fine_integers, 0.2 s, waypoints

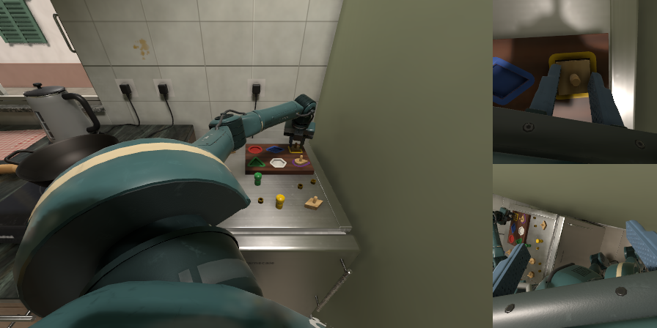R 187 -237 580, 60 31 -74, -2 -92 -40, 110. L 593 548 50, 25 24 -94, 69 -72 0, 32. Base. Head 60 38. Camera 72 75 469, 39 68 -62, 87 -50 0
18718,-23709,57961,-26138,2071,-8657,11000,59302,54837,5026,-27558,-11147,-4929,3236,0,0,0,10477,6645

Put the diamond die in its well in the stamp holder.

18716,-23710,57958,-26252,2091,-8517,11000,58594,53782,7090,-27641,-11069,-4922,3236,-12,-13,0,10388,6649
